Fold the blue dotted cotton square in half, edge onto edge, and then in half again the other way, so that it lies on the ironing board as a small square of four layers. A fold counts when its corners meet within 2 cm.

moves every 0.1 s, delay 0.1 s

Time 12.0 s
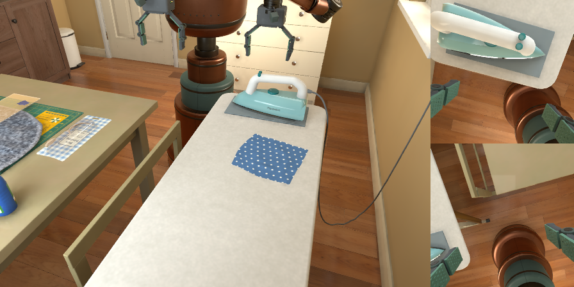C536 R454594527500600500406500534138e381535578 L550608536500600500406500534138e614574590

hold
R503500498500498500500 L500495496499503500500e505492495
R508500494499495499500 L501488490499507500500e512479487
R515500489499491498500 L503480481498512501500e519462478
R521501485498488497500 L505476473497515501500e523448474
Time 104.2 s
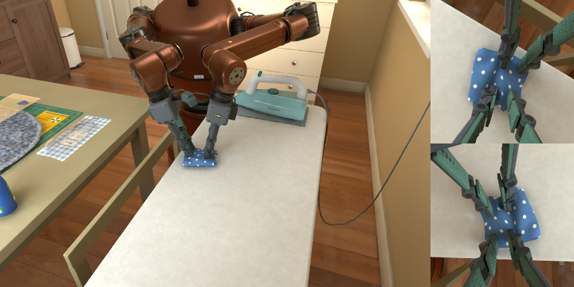C536 R479644444537593495492498400019e430593533 L495644441480598502508500600021e569567505

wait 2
L501505500500500499505
L502504501
L502504502500500499509
L502504503
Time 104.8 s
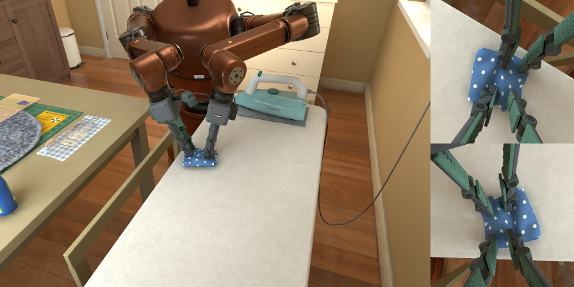C536 R479644444537593495492498400019e430593533 L495644441480598501508500600025e569567505

L502504504501500500505
L502504504
L502504504501500500506
L501504504
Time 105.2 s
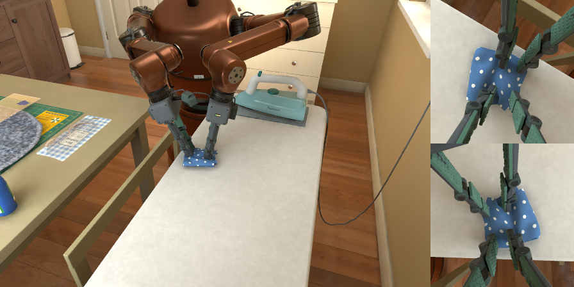C536 R479644444537593495492498400019e430593533 L495644442480598501508500600034e570567505

L501504504
hold
hold
L501504502
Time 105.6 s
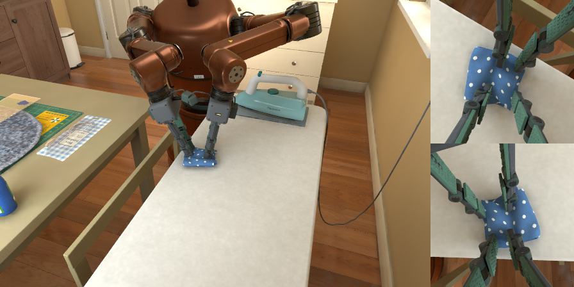C536 R479644444537593495492498400019e430593533 L495644443480598501509501600040e570567505

hold
hold
hold
hold
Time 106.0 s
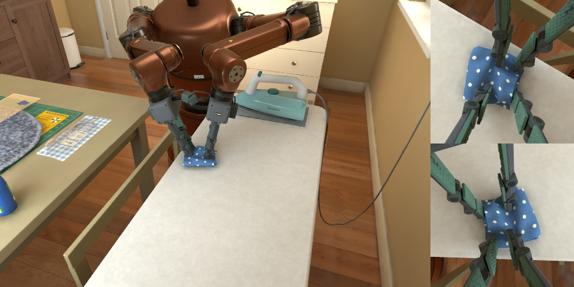C536 R479644444537593495492498400019e430593533 L496644443480598501509501600040e571567506

R498495500499500500500
R497489501498500499503
R494482501497500499500
R492479502495499498514
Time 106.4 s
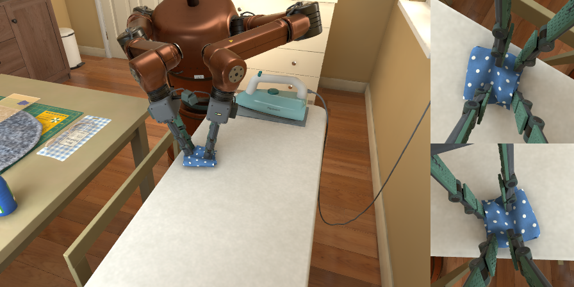C536 R479643444537593494491497400021e427594533 L496644443480598501509501600040e571567506

R489478502494499497500
R487480503493499497519
R486484503494500497500
R487487503495500498500
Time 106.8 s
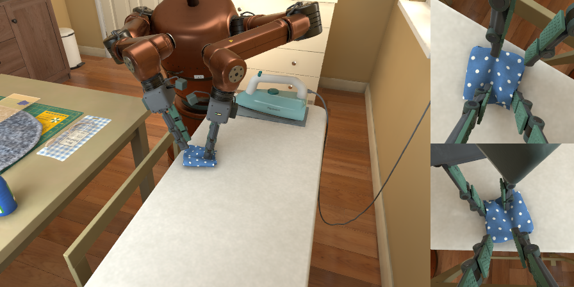C536 R475636444539591488492490401042e414596532 L495644443480598501509501600040e571567506

R491492502
hold
hold
hold
